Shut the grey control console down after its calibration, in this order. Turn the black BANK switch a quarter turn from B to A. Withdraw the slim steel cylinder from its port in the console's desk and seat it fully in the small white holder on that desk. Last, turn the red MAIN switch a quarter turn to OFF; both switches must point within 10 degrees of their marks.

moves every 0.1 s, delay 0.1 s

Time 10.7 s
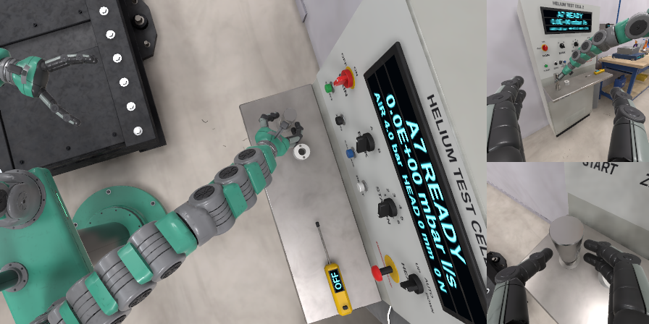C585 R528761300540569561584500445046t500468645i512532646m488532646e456687221 L404711308596507475474513404126t500575645i512426647m488426647e290673299

Rt500504501i500496501m500496501
Rt500504501i500496501m500496501
Rt500504500i500496500m500495500
Rt500505500i500495500m500494500
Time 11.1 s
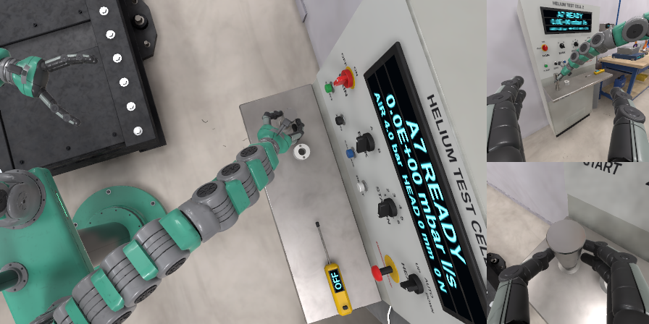C585 R529762301540568561584500445036t500473646i512527647m488527647e457689221 L404711308596507475474513404126t500575645i512426647m488426647e290673299

Rt500501500i500494500m500499500
Rt500502499i500499499m500498499
Rt500507497i500496498m500494498
R500499500t500513496i500493498m500491497
R500491500t500515495i500491497m500489497
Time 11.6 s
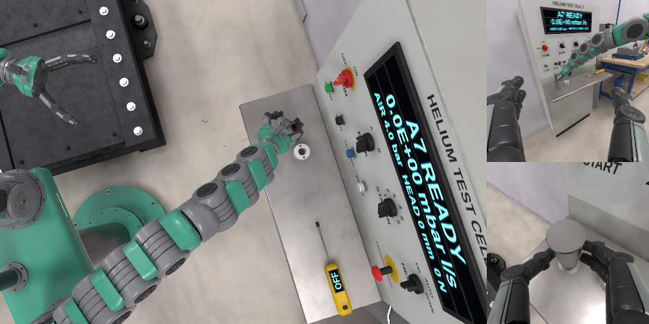C585 R529762301540568561584500445033t500474645i512525646m488525647e457689221 L404711308596507475474513404126t500575645i512426647m488426647e290673299

R500481500t500514496
R500473499t500513496i500490497
R502471496i500491498
R507473486
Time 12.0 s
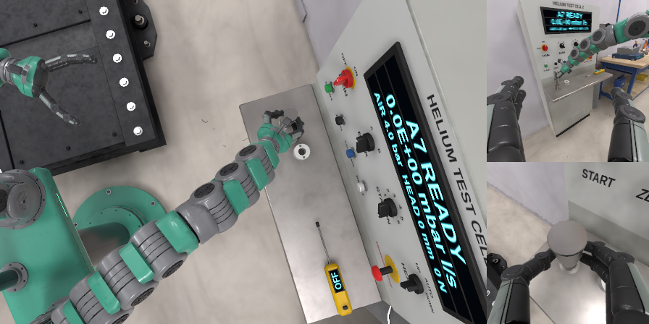C585 R529756301540568561584500445031t500476645i512524646m488524647e456686220 L404711308596507475474513404126t500575645i512426647m488426647e290673299

R513478475
R518487465
R520495461
R519503463
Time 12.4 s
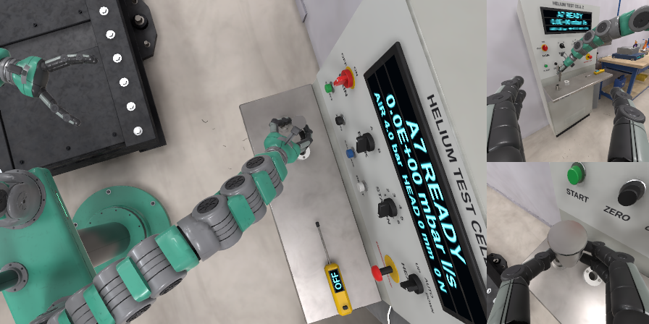C585 R534748292540568561584500445031t500476645i512524646m488524647e458680213 L404711308596507474474513404126t500575645i512426647m488426647e290673299

R516508469
R510514480
R504516491
R501511498
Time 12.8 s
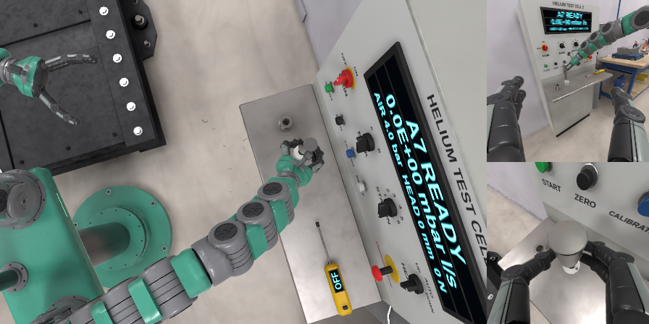C585 R541751279540568562584500445031t500476645i512524646m488524647e463679204 L404711308596507475474513404126t500575645i512426647m488426647e290673299

hold
hold
hold
hold
R500501500
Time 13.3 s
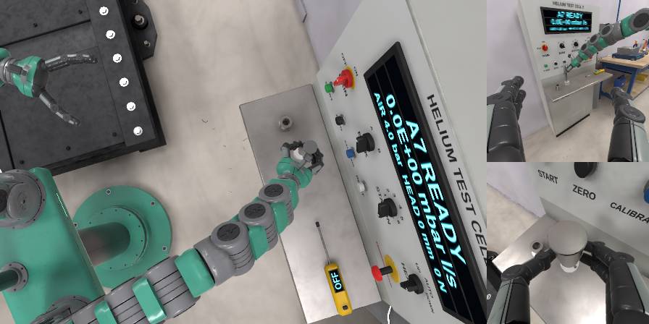C585 R541753279540568561584500445031t500476645i512524646m488524647e464681204 L404711308596507475474513404126t500575645i512426647m488426647e290673299

R501502500
R501503500
R500504500
R500505500
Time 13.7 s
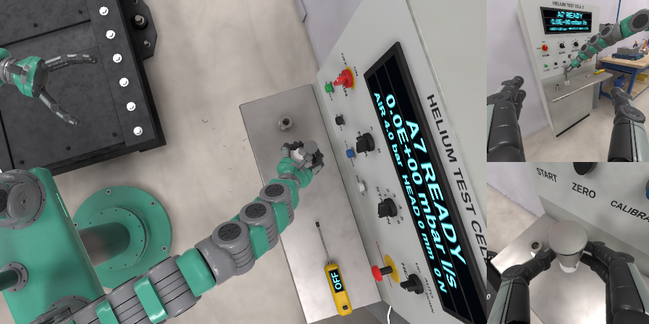C585 R541755278540568561584500445031t500476645i512524646m488524647e465681205 L404711308596507475474513404126t500575645i512426647m488426647e290673299

R500505500
R500505500
R499505500
R499505500
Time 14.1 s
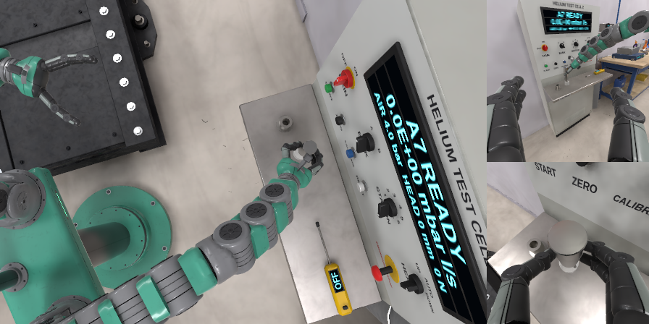C585 R541757279540568561584500445031t500476645i512524646m488524647e465683205 L404711308596507475474513404126t500575645i512426647m488426647e290673299

R500505500
R500505499
R500505499
R500505499
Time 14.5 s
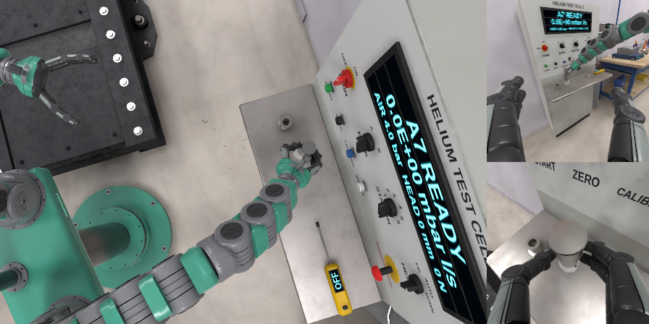C585 R541759279540568561584500445031t500476645i512524646m488524647e466684205 L404711308596507475474513404126t500575645i512426647m488426647e290673299

R500506500
R500505500
R500505500
R500504500
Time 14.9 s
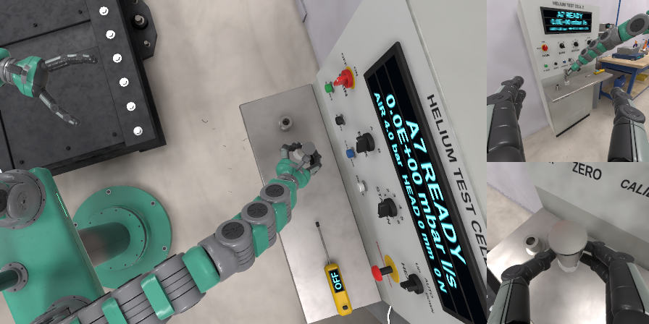C585 R541762278540568561584500445031t500476645i512524646m488524647e466685205 L404711308596507475474513404126t500575645i512426647m488426647e290673299

R500504500
R500503500
hold
hold
Rt500506499i500495499m500494499
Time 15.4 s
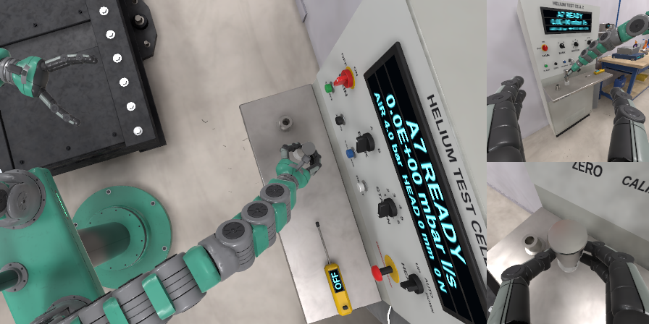C585 R541763279540568561584500445031t500476645i512524646m488524647e467686205 L404711308596507475474513404126t500575645i512426647m488426647e290673299

Rt500501500i500499500m500499500
R500502500t500499500i500501500m500501500
Rt500499500i500502500m500502500
Rt500498500i500503500m500503500
R499499499t500498500i500503500m500503500
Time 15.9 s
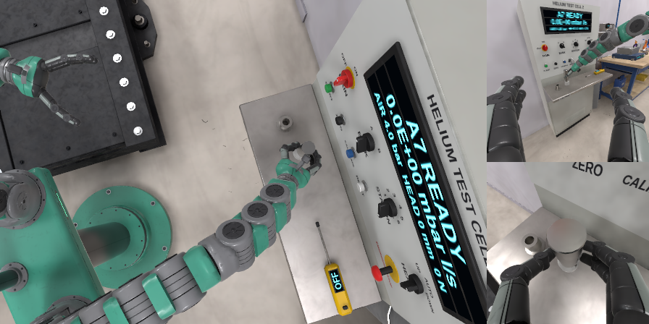C585 R541763279540568561584500445035t500474646i512526647m488526647e467686205 L404711308596507475474513404126t500575645i512426647m488426647e290673299

R495492493t500491500i500508500m500508500
R490484486500501500500m500508500
R487475482501505498500t500493500i500506500
R485470481502509496500
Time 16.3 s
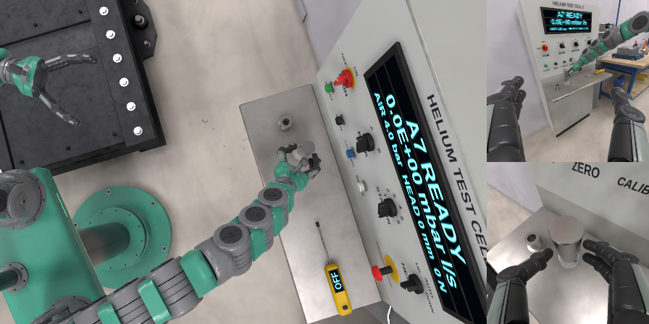C585 R539760276541568561583500445047t500467646i512532647m488532647e464682203 L404711308596507474474513404126t500575645i512426647m488426647e290673299

R483468487504513494500
R486466495505515492500t500503500i500497500m500497500
R487465505506515490500t500509500i500491500m500491500
R489466512506514489500t500512500i500488500m500488500
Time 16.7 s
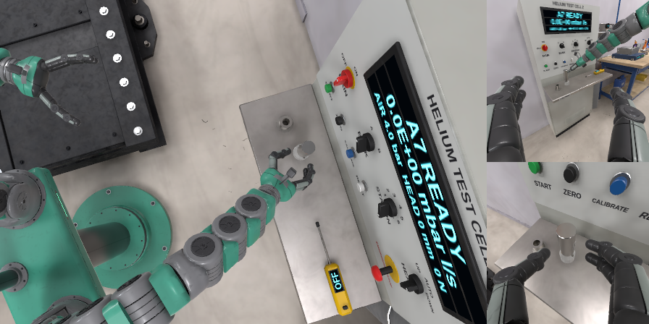C585 R534746270556560557573497432053t500465646i512534647m488535647e452671198 L404711308596507474474513404126t500575645i512426647m488426647e290673299

R489467520507513488500t500512500i500488500m500488500e477495511
R491466526507512488500t500507498i500494499m500494499e481501515
R492469529508512487500t500502500i500499500m500498500e483505522
R492469531508512486500t500504499i500497499m500497499e482507530
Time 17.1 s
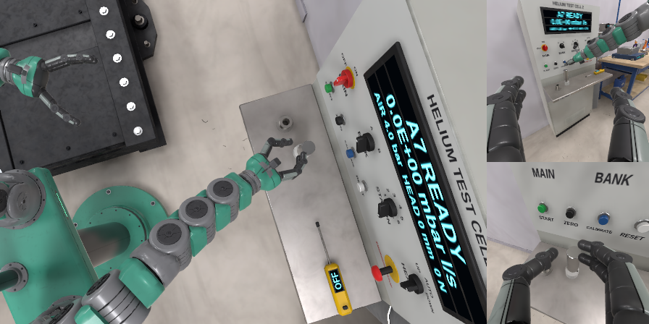C585 R530732277574544552559495420027t500477645i512522647m488522647e442668201 L404711308596507474474513404126t500575645i512426647m488426647e290673299

R493467533509512485500t500512496i500490497m500490497
R494467534508512485500t500501500i500499500m500498500
R497467535508512485500t500507498i500494499m500493499
R502467536509511486500t500494503i500504502m500504502
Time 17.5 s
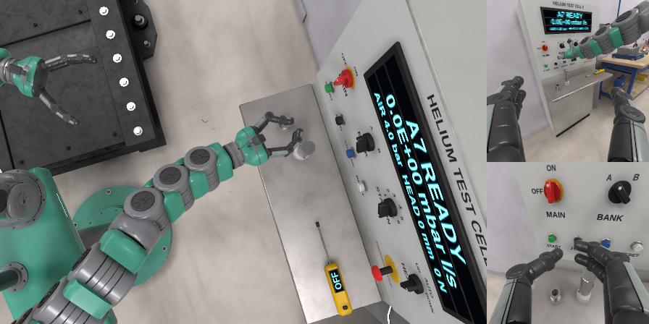C585 R527718290587523543545496411014t500485643i512516645m488516645e435671214 L404711308596507475474513404126t500575645i512426647m488426647e290673299

R512470536508510487500m500503501
R524475534507509488500
R533485527505505492500
R537495518502502495500t500499500
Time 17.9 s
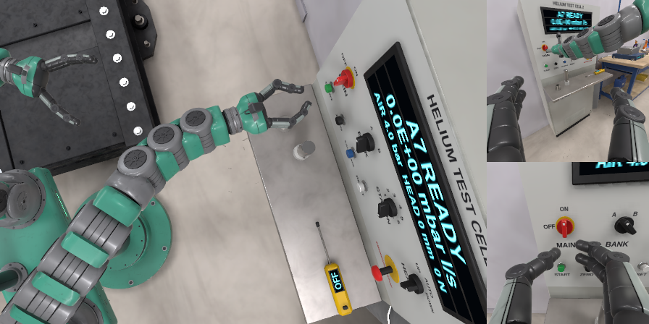C585 R532705304595504531531499405022t500480646i512519646m488519646e431679234 L404711308596507475474513404126t500575645i512426647m488426647e290673299

R533500511
R525500509t500504500i500497500m500497500
R521500507t500505500i500495500m500495500
R517499506t500505500i500495500
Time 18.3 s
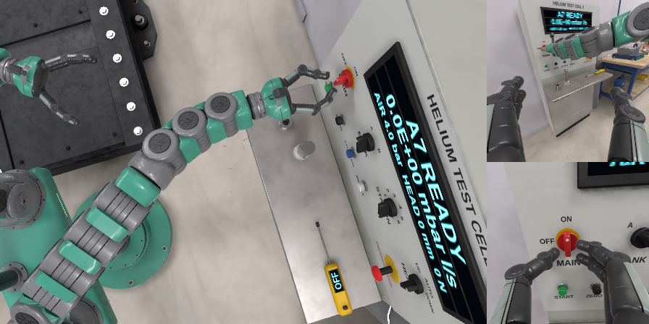C585 R545704310596501529529500404023t500480646i512520647m488520646e438689243 L404711308596507475474513404126t500575645i512426647m488426647e289673299

R510499504t500506500i500495500m500495500
Rt500505500i500495500m500495500
Rt500505500i500495500m500495500
Rt500506500i500495500m500495500
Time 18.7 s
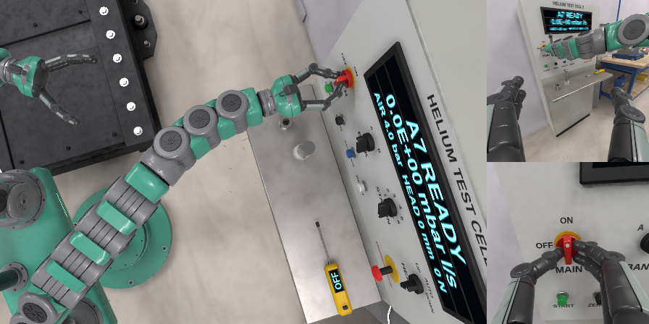C585 R550704311596500530530500404010t500486646i512514647m488514647e440693245 L404711308596507475474513404126t500575645i512426647m488426647e290673299

Rt500506498i500496499m500496499
Rt500516492i500488495m500488495
R501500500494500498500t500525485i500480490m500480490
R501500500483500495500t500528482i500477488m500478488
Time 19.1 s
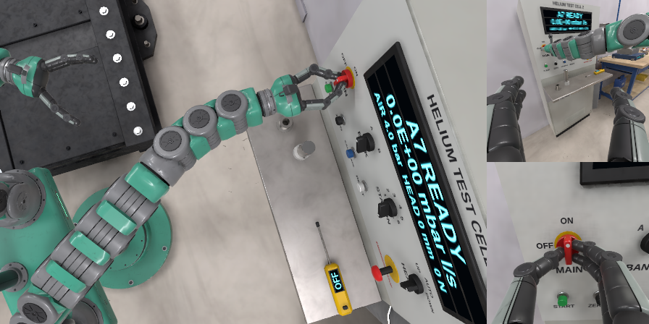C585 R550704311595500530530500405006t500489646i512512647m488512647e440693245 L404711308596507475474513404126t500575645i512426647m488426647e290673299

R501500500469500491500t500528483i500476488m500477489
R500500500458500488500
R500500500450500486500
R500499500447500484500
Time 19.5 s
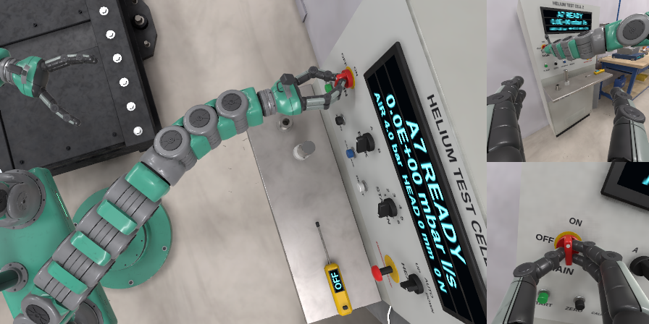C585 R550704311596500529527459413004t500490645i512512647m488511646e441693245 L404711308596507475474513404126t500575645i512426647m488426647e290673299

R500499500446500484500
R500499500447500485500
R500499501454499487500
R500500501464499490500
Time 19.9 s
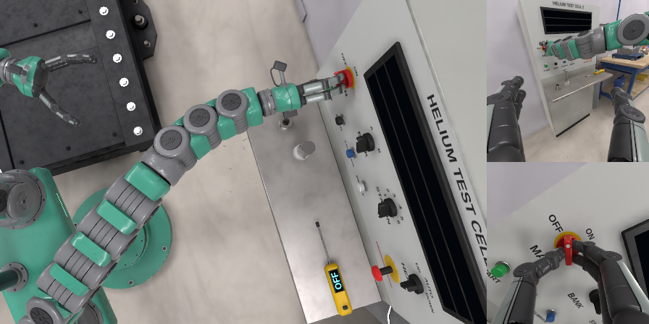C585 R550704311596500529510406467004t500490645i512511647m488511646e441692245 L404711308596507475474513404126t500575645i512426647m488426647e290673299

R500500501477500493500
R500500501489500497500
hold
hold
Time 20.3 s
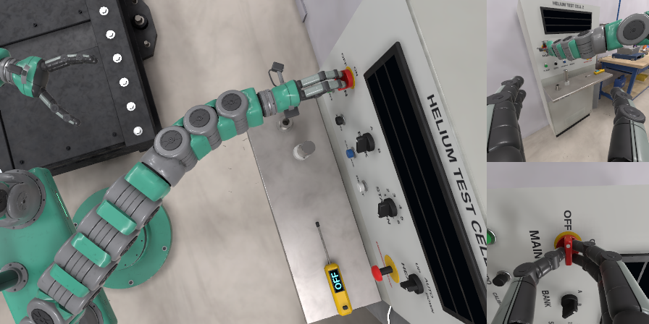C585 R550704311596500529499400503004t500490645i512512647m488511646e442692244 L404711308596507475474513404126t500575645i512426647m488426647e290673299

R499500501t500522489i500482492m500483493
Rt500508497i500494498m500494498
Rt500499500i500501500m500501500
R497500500t500499500i500501500m500501500
R488500498t500499500i500502500m500502500
R476501494t500499499i500502499m500502499
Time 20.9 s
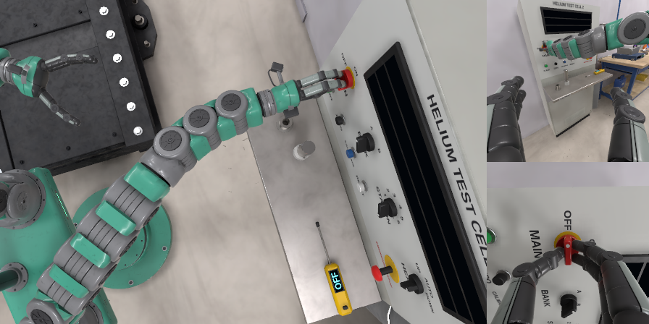C585 R550704311596500530499400504009t500487646i512513647m488512647e441691244 L404711308596507475474513404126t500575645i512426647m488426647e290673299

R463500489t500494499i500505499m500505499
R454499485t500489500i500510500m500511500
R452500484t500484500i500515500m500516500
R453499486t500482500i500518500m500518500
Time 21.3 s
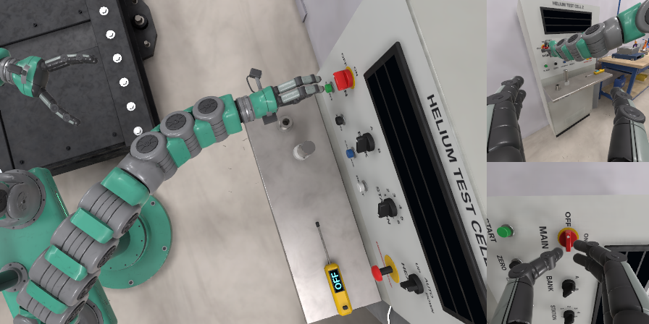C585 R535704307595499530498400503018t500482645i512518646m488517646e431682240 L404711308596507474474513404126t500575645i512426647m488426647e290673299

R464500488t500481500i500519500m500519500
R475498492t500481500i500519500m500519500
R487501496t500481500i500519500m500519500
Rt500481500i500519500m500519500
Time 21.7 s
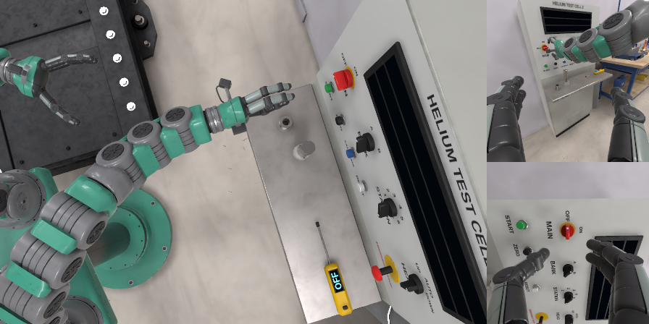C585 R520704302595499530498400504061t500460646i512539647m488538647e418675236 L404711308596507474474513404126t500575645i512426647m488426647e290673299

Rt500481500i500519500m500519500
Rt500481500i500519500m500518500
Rt500483500i500517500m500518500
Rt500490500i500512499m500512500
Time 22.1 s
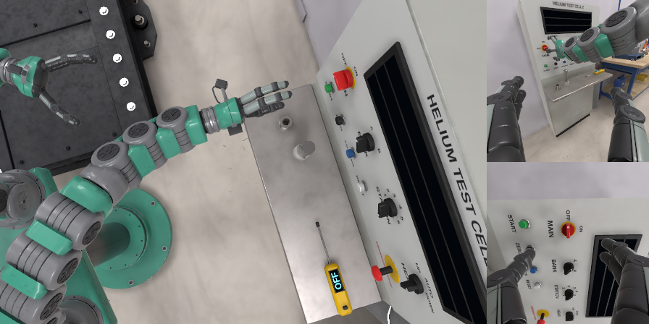C585 R519704301595500530499400504107t500437646i512562647m488561647e417675236 L404711308596507475474513404126t500575645i512426647m488426647e290673299

Rt500494500m500507500
Rt500497500m500502500
Rt500498499i500501500
hold
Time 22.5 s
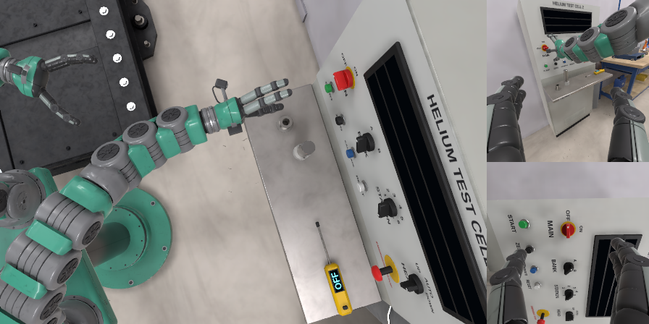C585 R519704301595500530499400504126t500426646i512573646m488574647e417675236 L404711308596507475474513404126t500575645i512426647m488426647e290673299

hold
hold
hold
hold
